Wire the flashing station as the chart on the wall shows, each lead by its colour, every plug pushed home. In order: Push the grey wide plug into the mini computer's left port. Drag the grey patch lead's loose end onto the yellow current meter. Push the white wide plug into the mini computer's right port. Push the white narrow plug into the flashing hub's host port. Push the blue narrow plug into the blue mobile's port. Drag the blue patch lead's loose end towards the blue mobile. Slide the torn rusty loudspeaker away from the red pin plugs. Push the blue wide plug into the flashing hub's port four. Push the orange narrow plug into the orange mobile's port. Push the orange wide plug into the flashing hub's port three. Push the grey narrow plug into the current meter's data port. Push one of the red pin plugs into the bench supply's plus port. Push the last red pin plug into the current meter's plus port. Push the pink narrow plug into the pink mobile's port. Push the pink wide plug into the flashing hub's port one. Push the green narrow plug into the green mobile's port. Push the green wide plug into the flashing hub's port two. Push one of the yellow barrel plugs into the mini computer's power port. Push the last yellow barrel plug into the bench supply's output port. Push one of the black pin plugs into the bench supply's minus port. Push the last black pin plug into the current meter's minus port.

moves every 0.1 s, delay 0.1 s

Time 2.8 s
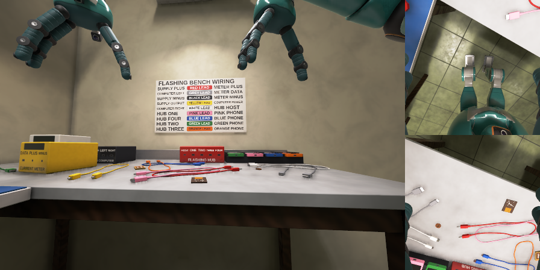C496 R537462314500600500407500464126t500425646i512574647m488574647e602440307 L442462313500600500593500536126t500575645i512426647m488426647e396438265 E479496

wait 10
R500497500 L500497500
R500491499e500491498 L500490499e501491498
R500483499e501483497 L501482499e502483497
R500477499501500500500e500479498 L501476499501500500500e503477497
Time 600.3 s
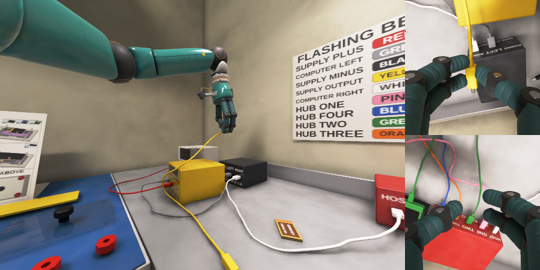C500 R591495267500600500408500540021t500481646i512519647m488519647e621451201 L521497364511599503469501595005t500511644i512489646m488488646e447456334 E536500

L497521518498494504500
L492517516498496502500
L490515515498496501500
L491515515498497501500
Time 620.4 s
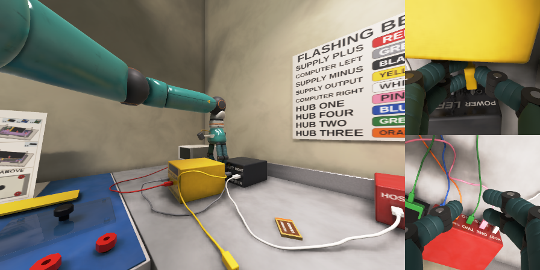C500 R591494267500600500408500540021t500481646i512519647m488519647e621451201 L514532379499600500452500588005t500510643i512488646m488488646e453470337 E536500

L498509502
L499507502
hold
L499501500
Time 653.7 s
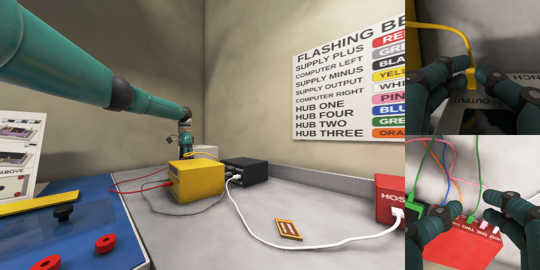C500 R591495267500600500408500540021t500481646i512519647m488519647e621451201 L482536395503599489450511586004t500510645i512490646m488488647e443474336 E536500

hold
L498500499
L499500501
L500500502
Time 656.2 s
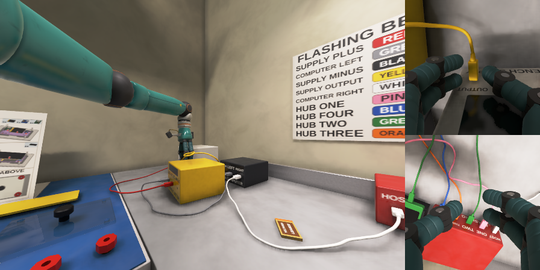C500 R591495267500600500408500540021t500481646i512519647m488519647e621451201 L482529395503599489450511586020t500519645i512482646m488482646e443471336 E536500

L498472498
L499467498
L498465498
L499465497
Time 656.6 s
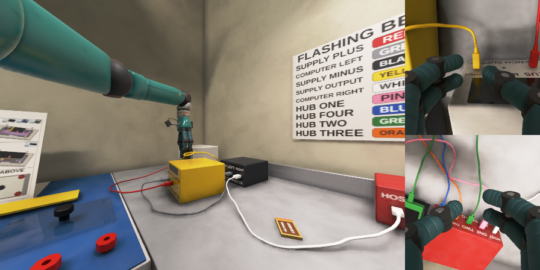C500 R591494267500600500408500540021t500481646i512519647m488519647e622451201 L481516394503599489450511586019t500519645i512482646m488482646e442464336 E536500

L502466497500502500500
L508470497501504500500
L518482494502509500500
L528493491502514500500
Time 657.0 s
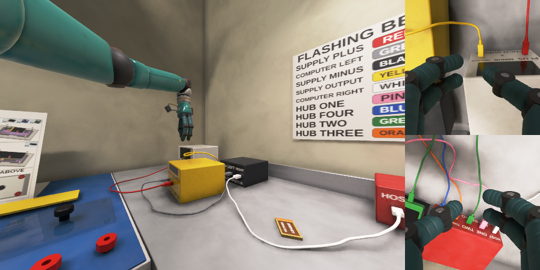C500 R591494267500600500408500540021t500481646i512519647m488519647e622451201 L483501393503599490454510588019t500519645i512482646m488482646e446457335 E536500

L533499490503517500500
L535500490503518500500
L535500490503517500500
L535499491503517500500
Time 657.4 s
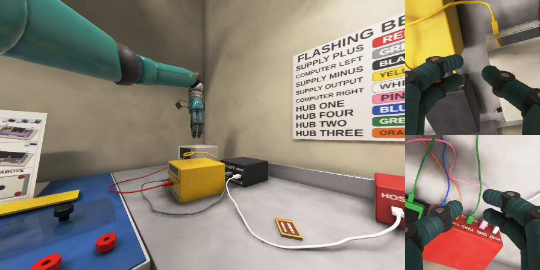C500 R591494267500600500408500540021t500481646i512519647m488519647e621451201 L495500389501600494475506597019t500519645i512482646m488482646e450457335 E536500

L536499490503517500500
L537500488503517499500
L531500490503515499500
L521500494502511500500
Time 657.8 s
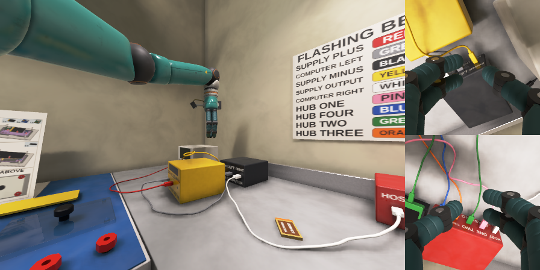C500 R591494267500600500408500540021t500481646i512519647m488519647e622451201 L511500384500600498501502600019t500519645i512482646m488482646e459456334 E536500

L510500497
L503500499
hold
hold
L499500500
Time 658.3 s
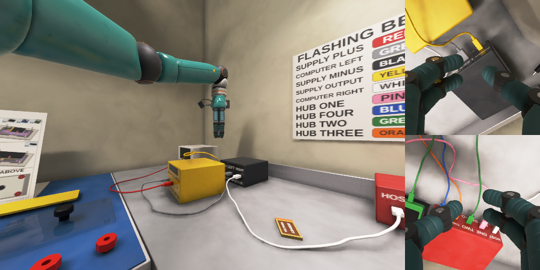C500 R591494267500600500408500540021t500481646i512519647m488519647e622451201 L517500383500600500510500599019t500519645i512482646m488482646e463456334 E536500

L498500500 B500500499
L496500500 B501500498
L494500500 B501500496
L492500500500499500500 B501500494
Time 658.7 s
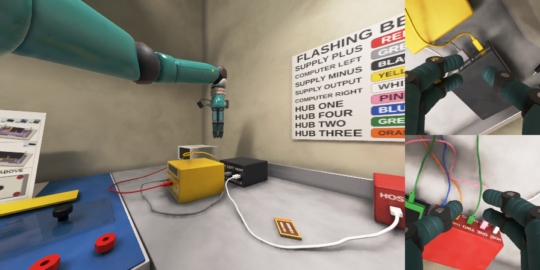C500 R591494267500600500408500540021t500481646i512519647m488519647e622451201 L516500383500600500510500599019t500519645i512482646m488482646e462456334 E536500

L490500499500498500500 B502500493
L487500499500498500500 B503500491
L486501500500498500500 B503501490
L484501500500497500500 B503501488
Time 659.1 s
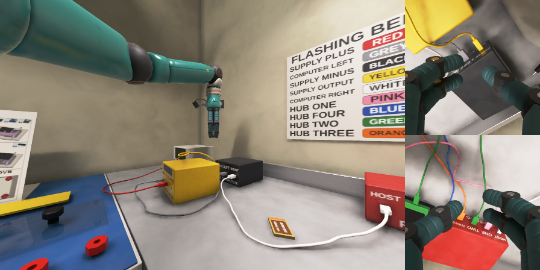C500 R590491269500600500409500541021t500481646i512519647m488519647e620447202 L510496384500600500508500600019t500519645i512482646m488482646e455453336 E536500

L481500499500497500500 B503500487
L479499498500497500500 B504500486
L479499497500497500500 B504501484
L477501498500497500500 B505501483
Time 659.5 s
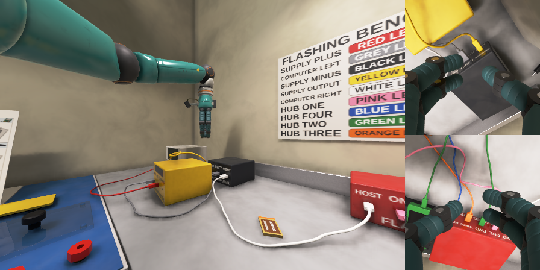C500 R591495268500600500409500542021t500481646i512519647m488519647e620451201 L503500384500600501505499600019t500519645i512482646m488482646e446457338 E536500

L474501498500497500500 B505500482
L473499497500496500500 B505500481
L474499495499496500500 B505501480
L471500495499496500500 B506501479
